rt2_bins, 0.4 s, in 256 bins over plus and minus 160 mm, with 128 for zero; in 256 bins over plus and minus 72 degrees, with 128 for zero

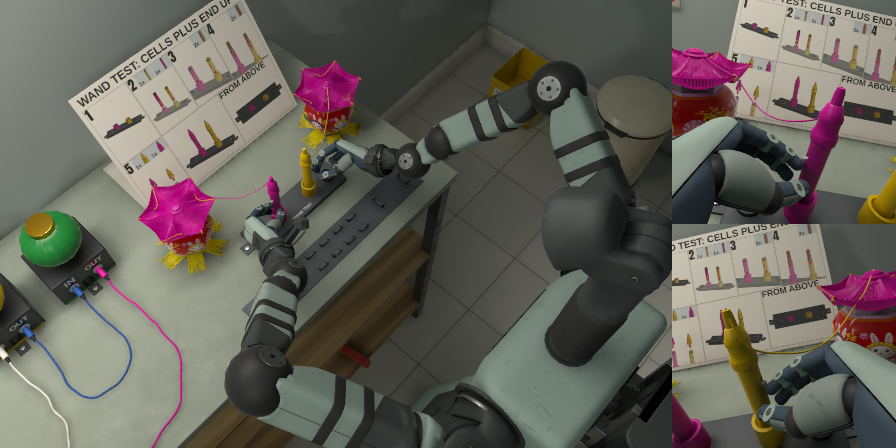R 629 -63 902, 35 79 -50, 91 -41 0, 9, tips 13 29 105, 19 50 105, 5 50 106, -8 34 55. L 627 67 903, 37 -78 -50, -90 -43 0, 8, tips 13 -29 105, 20 -50 106, 5 -50 105, -8 -34 56. Base. Camera 53 430 2010, 37 -34 -87, -71 -70 -3

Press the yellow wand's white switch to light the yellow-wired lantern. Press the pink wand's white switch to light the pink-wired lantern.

0 128 128 129 128 128 128 228 128 128 128 129 129 128 128 128 128 128 128 128 128 128 129 128 128 128 226 128 128 128 128 127 128 128 128 128 128 128 128 128 128 128
